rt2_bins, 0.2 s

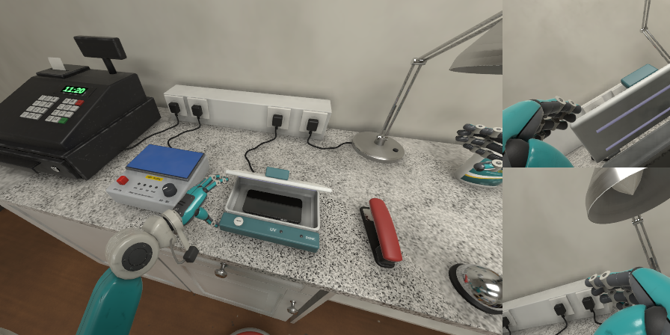R 374 -230 269, 22 96 -15, 97 -20 13, 63, tips 10 -8 81, 14 69 82, 3 70 83, -8 70 80, -19 69 68. L 304 130 113, 55 -51 -66, -77 -1 -64, 63, tips 10 15 78, 14 -77 78, 3 -77 79, -8 -77 77, -18 -75 63. Camera 109 19 424, 69 17 -70, 24 -97 0

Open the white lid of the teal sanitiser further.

0 128 128 128 128 128 128 0 128 128 128 128 128 128 128 128 128 128 128 128 128 128 128 140 111 118 128 127 129 0 128 122 130 128 131 129 128 131 129 128 131 129 128 131 130
